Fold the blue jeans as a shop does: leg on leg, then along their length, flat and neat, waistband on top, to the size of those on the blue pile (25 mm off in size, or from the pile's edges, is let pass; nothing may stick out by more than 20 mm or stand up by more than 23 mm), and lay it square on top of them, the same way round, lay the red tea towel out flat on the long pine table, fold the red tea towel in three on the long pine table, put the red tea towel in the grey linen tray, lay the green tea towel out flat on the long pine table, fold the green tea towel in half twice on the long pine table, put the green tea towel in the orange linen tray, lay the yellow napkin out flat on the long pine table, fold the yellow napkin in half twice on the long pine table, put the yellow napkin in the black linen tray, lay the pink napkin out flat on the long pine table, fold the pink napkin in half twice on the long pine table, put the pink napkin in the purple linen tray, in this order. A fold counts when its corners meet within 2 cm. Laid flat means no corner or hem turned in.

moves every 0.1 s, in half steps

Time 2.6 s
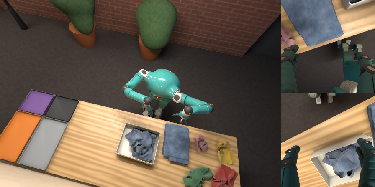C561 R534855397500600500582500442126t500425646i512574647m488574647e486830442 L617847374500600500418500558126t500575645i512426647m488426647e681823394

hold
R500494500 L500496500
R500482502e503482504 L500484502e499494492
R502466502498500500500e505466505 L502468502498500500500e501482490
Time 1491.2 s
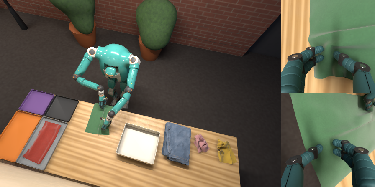C561 R418913433509583445458453422022t500479646i512518647m488518646e346860498 L425913371457583465520547586021t500520645i512481647m488482647e491849452

R498480500t500480499i500517499m500517500 L500482502t500517501i500483500m500483500
R494470501498498500500t500479499i500522499m500522500 L501472504t500521500i500479500m500478500
R491470504498496500500t500486500 L502466510498500500500m500484499
R483480508498494500500t500494500i500509500m500509500 L510472522496500499500
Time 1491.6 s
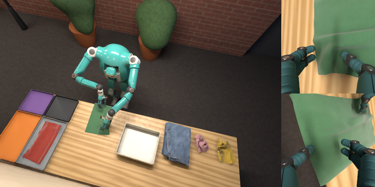C561 R417907433510582444460452422063t500459645i512539646m488539647e344857498 L426906372457583464520548585062t500540646i512462647m488461647e496848451

R476488510494490501500 L522482538494500501500
R471496515492486502500 L532488556494500501500
R467500518492484502500 L544488570494502501500
R468502520492484502500 L547490581493502504500i500499500e607516523
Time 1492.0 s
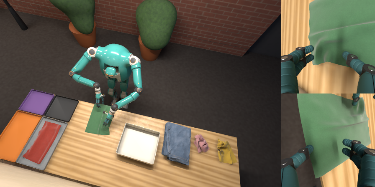C561 R411905436515579441469447421066t500458645i512541646m488541647e336855503 L434903385456580459520553583065t500542646i512460647m488459646e516849452

R468502520492484502500 L549494591493502504500e602518530
R470502520492486500500 L546498594494502501500e591516533
R470500520492488500500 L539498591494500501500
R472502519492490502500 L530502587492500502500
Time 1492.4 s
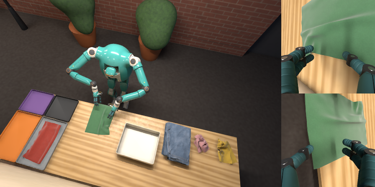C561 R404906441520576438477442422066t500458645i512541647m488541647e328853511 L443902405455577455519558579066t500542646i512459647m488459646e536853459

R475504516491494504500 L526506582492502502500
R477506516491496504500 L524514583492502502500
R479506515491498504500 L523516583490500502500
R483506514493498504500 L520516580490500502500
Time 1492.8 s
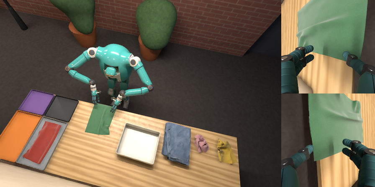C561 R399907444520572433481436425066t500458645i512541647m488541647e323852518 L448905423453573449518564575066t500542646i512459647m488459646e547858468

R487508515492498502500 L517516570492500502500
R489506513494498501500 L515516552494500501500
R492504508496500501500 L511514536
R495502503 L508508523498500500500
